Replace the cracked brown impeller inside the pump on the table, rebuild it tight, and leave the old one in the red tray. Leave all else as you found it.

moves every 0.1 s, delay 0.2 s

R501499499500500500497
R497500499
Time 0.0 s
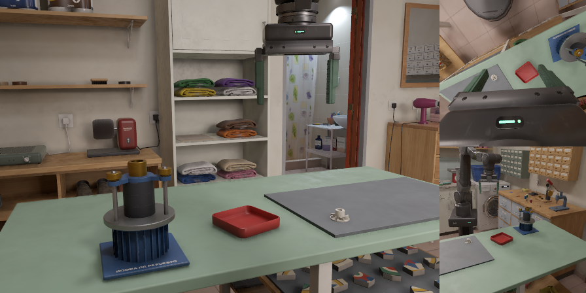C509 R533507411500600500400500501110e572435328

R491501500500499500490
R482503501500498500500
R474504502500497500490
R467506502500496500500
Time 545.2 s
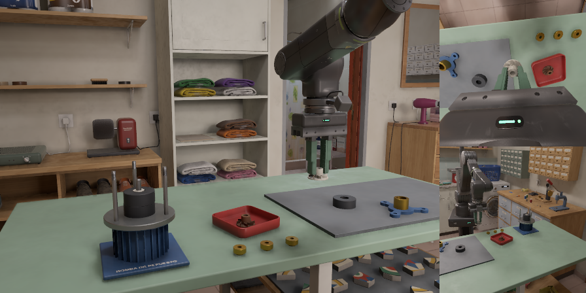C509 R552546447500600500406500466021e567451363

R465487490
R465486491
R465486491
R465487491
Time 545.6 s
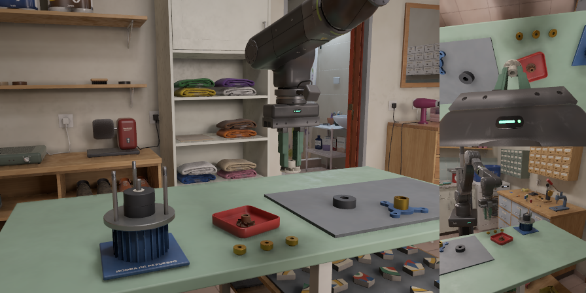C509 R534540442500600500406500466020e559451359

R466488490
R467488491
R467487491
R466487491
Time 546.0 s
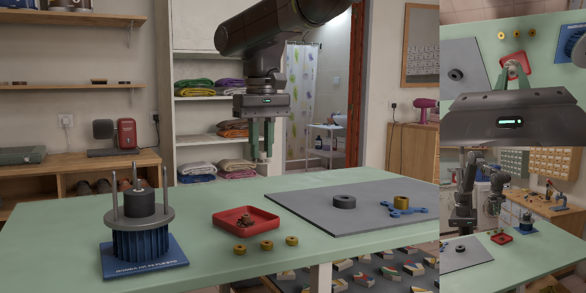C509 R520535439500600500406500466020e555451357

R465488491
R465489490
R465490488
R465493487
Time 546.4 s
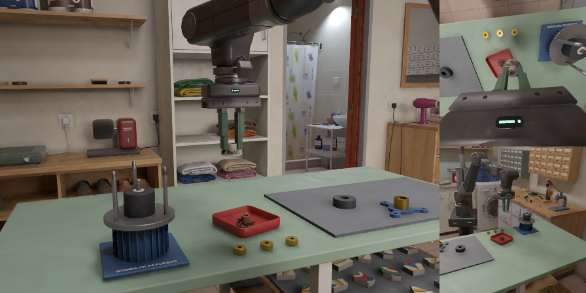C509 R504530435500600500406500466020e548453355

R466495485
R466495484
R466496484
R466498483
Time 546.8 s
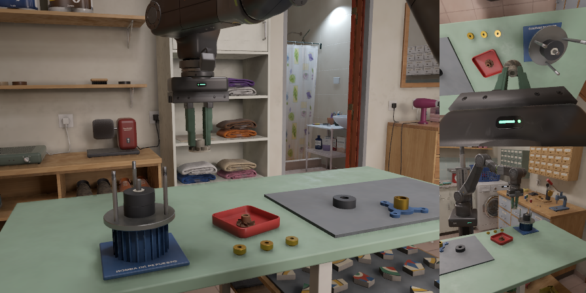C509 R486527429500600500406500466020e539457353

R466498483
R467498482
R469500483
R474507485
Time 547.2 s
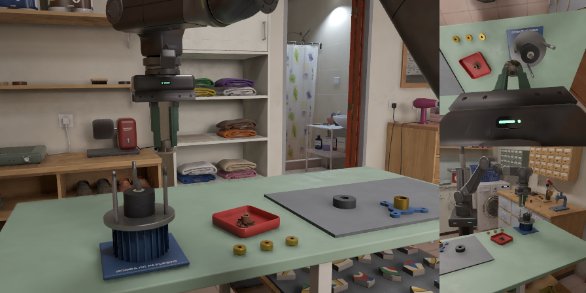C509 R470527421500600500406500466020e531461351

R481514489
R490519494
R498519497
R501514499
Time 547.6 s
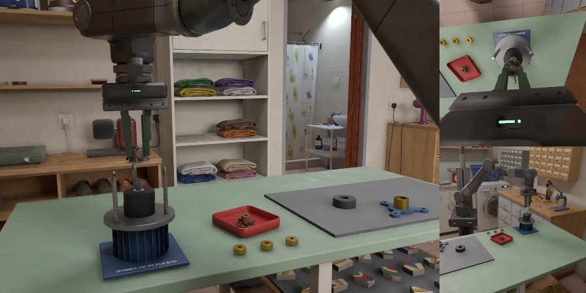C509 R462532417500600500406500466020e526464350

R502509499
hold
hold
hold
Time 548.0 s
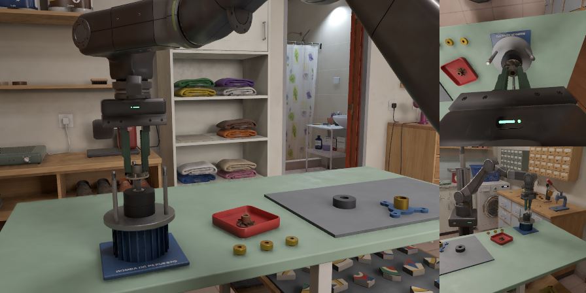C509 R461538417500600500406500466020e525465350

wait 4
R502499500
R502500500
hold
hold
R501500499
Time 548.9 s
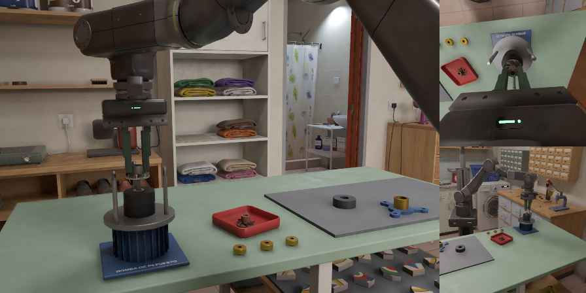C509 R462538417500600500406500466020e525465350

R501501500
R501502500
R501502499
R501502498
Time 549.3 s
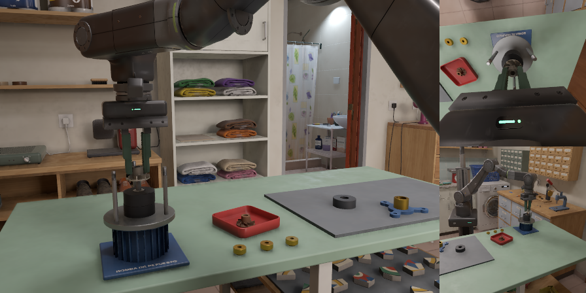C509 R462539417500600500406500466020e525465351

R501502499
R501502499
R502502499
R502502499
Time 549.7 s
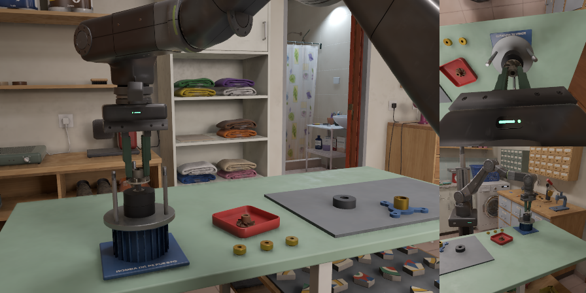C509 R462540417500600500406500466020e525465351

R501502499501500500500
R501503498
R501502498
R501502499
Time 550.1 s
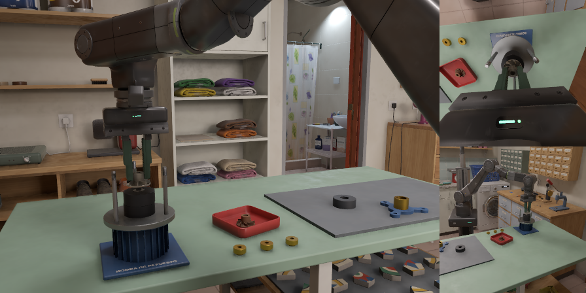C509 R462542417500600501406500466020e525465350

R501502499
R501502499
R501502499
R501503499
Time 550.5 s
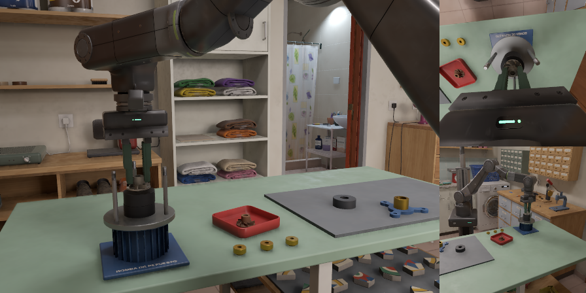C509 R462543417500600501406500466020e525465350

R501502499
R501501499
hold
R501499499
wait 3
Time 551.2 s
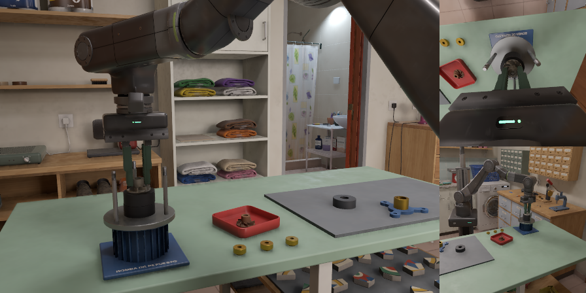C509 R462544417500600500406500466020e525465351

hold
hold
R501499499500500500514
R501499499500500500511
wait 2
R501498499
R501492499
R501485500
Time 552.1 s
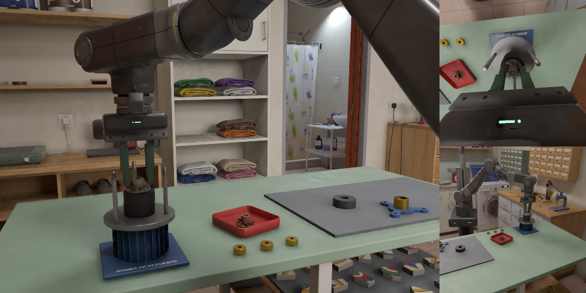C509 R462544417500600500406500466031e525465351

R502475500
R504468502
R515471509
R529480516
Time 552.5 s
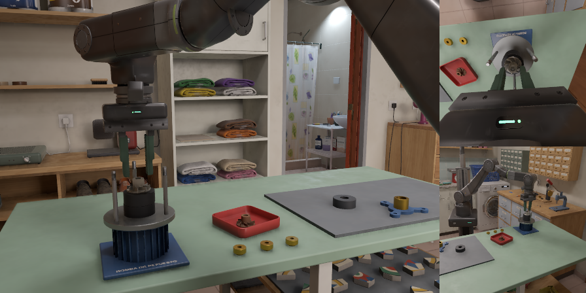C509 R462536417500600500406500466031e526464350

R539490521
R543497523500499500505
R544501523
R545502522500500500507
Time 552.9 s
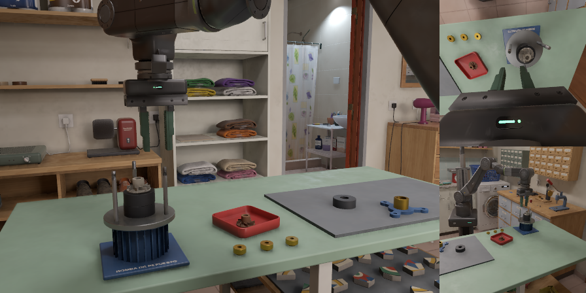C509 R475529425500600500406500466031e534460353

R544503522
R543505522500500499506
R543506523
R543505523500500500505
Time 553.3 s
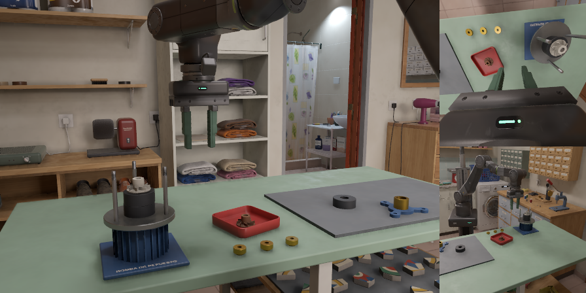C509 R492530435499600500406499465038e541457356

R544506523
R545509523500500500505
R545510522
R544510522501500500505
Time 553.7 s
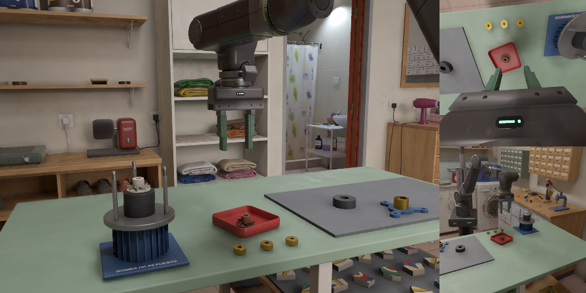C509 R511533446500600500406500465048e549457362

R544511521
R544513521500500499505
R543514522
R543514522500500500505
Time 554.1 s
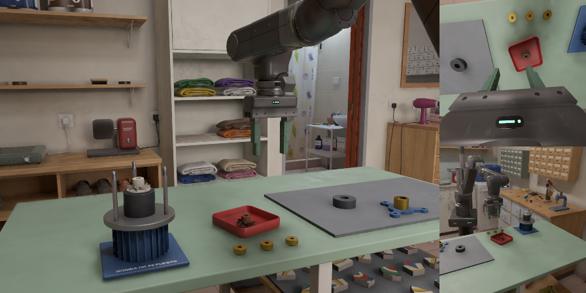C509 R533539457500600500406500465063e558460371

R544513522
R544512521
R543511521
R542511521
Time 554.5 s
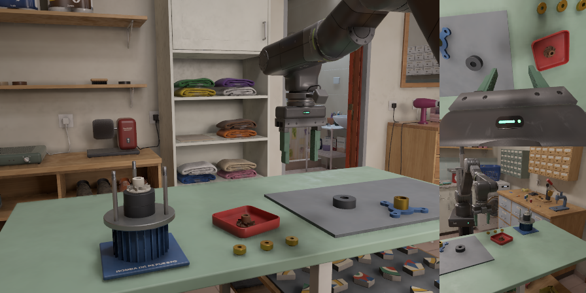C509 R552546468500600499406499465068e565465380

R542513522
R540516522
R533522518
R526529512
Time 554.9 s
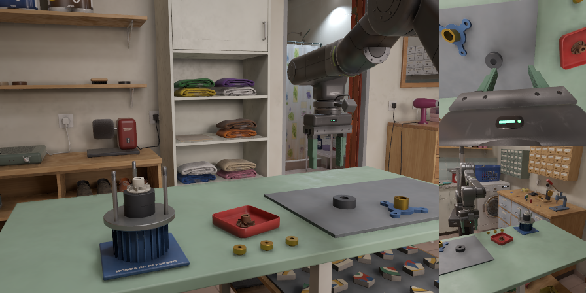C509 R569550477500600499406499465068e571471386

R515530506
R506526502
R501518500
R500511499
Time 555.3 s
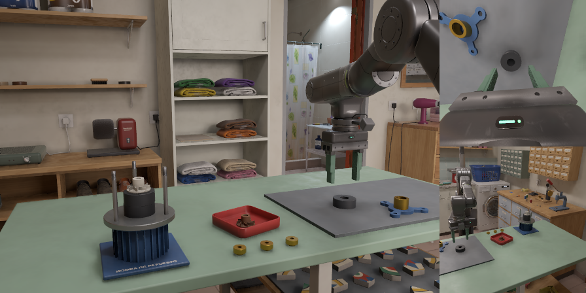C509 R580564483500600499406499465068e576481394

R500505499
hold
hold
hold
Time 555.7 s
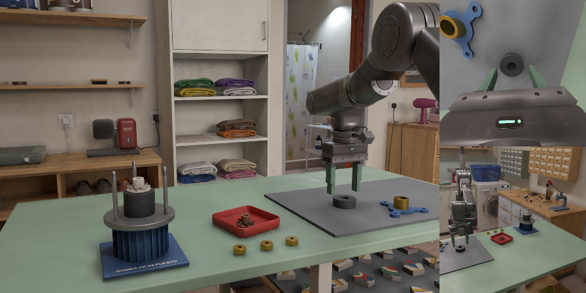C509 R581569483500600499406500465068e576482395

hold
hold
R499499499
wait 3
R502505498500500500503
R502510498
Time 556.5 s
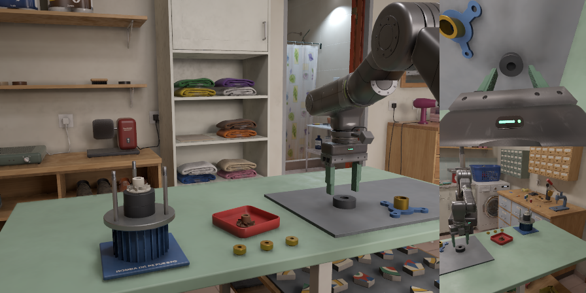C509 R580569483500600500406500465068e576482395

R502511499
R502510499501500500497
R502510498
R502509499
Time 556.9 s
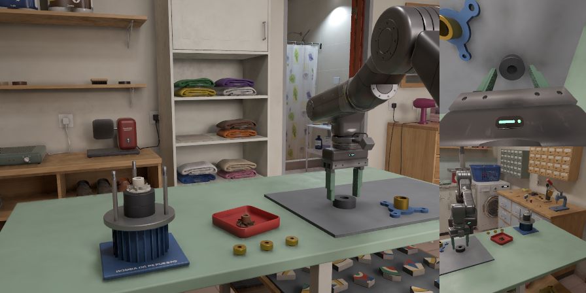C509 R581574483500600500406500465071e576483396

R501506499
hold
hold
hold
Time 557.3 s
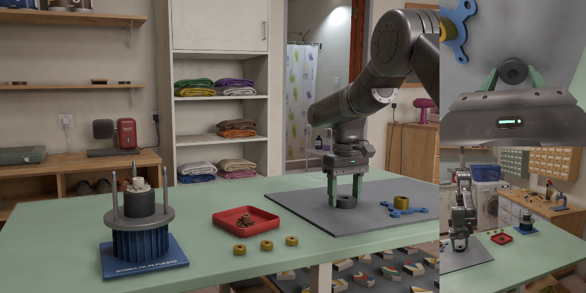C509 R581576483500600500406500465065e576484396

hold
hold
R501499499500501500492
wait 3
R500499499500500500492
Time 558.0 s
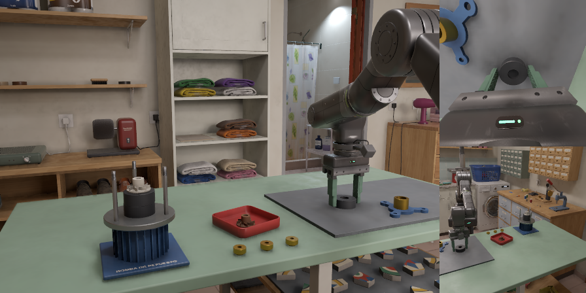C509 R582576483500600500406500466064e576484396

hold
hold
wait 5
R500495499
R500489499
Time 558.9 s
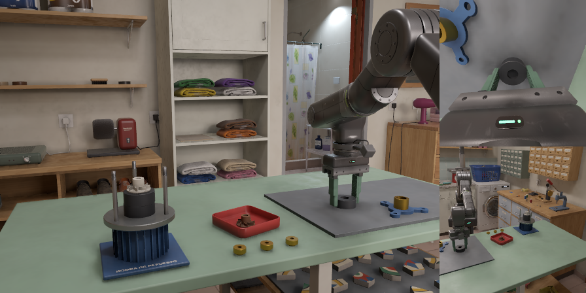C509 R581576483500600500406500466057e576484396

R500482499
R499477498
R496471497
R491469494
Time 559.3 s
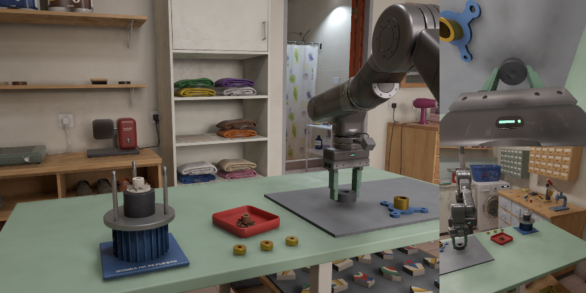C509 R581571483500600500406500466057e576482395

R483473490
R476478486
R473483485
R472487484
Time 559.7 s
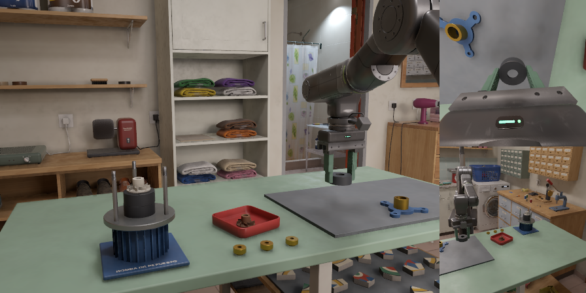C509 R574558479500600500406500466057e573474389

R471488485
R471487485
R471488484
R471488484
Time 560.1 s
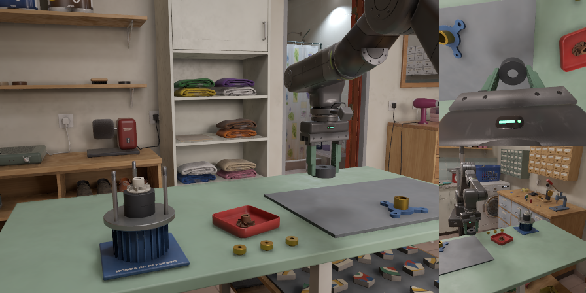C509 R563553473500600500406500466057e569470384

R471489483
R472488484
R472489484
R472490485
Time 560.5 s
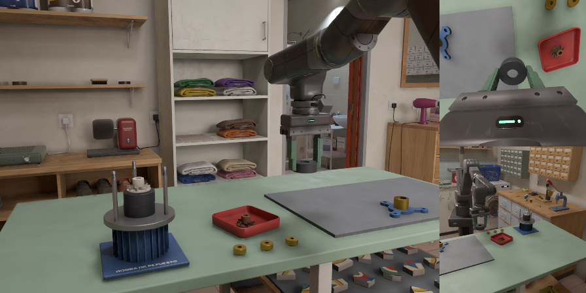C509 R550548466500600500406500466057e563465378

R473490484
R473490484
R472489483
R471489483
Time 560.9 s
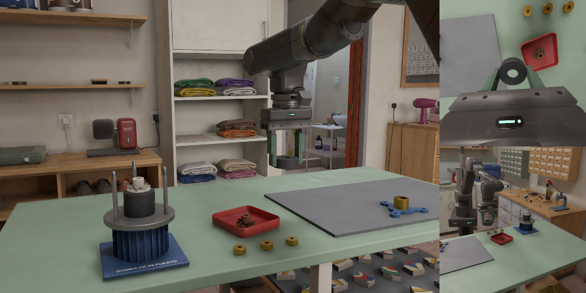C509 R535543459500600500406500466057e557461371

R472489483
R472489484
R472488484
R472488484
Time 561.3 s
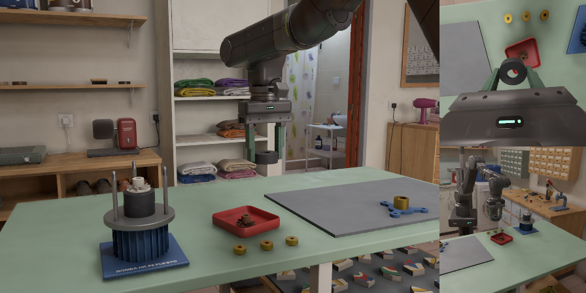C509 R522539451500600500406500466057e552458366

R473489484
R473490484
R473490484
R472490484
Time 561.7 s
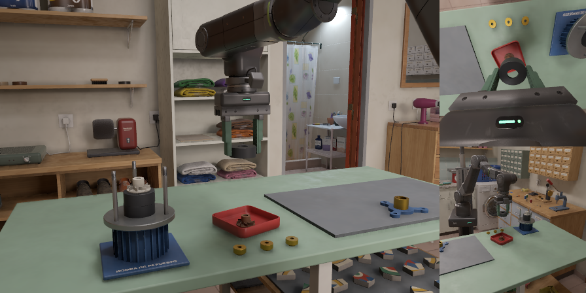C509 R509535445500600500406500466057e547457362

R472490483
R471490482
R471491482
R471493482
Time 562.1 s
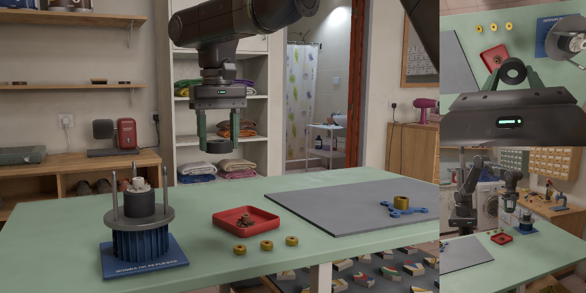C509 R496530437500600500406500466057e542458358

R471494482
R471495481
R472497481
R473497481
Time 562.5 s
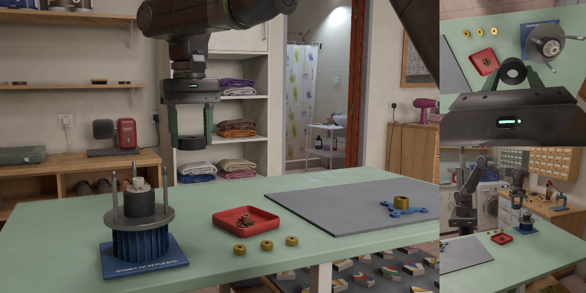C509 R483528429500600500406500466057e536459354

R472497481
R471497482
R472501483
R476506484
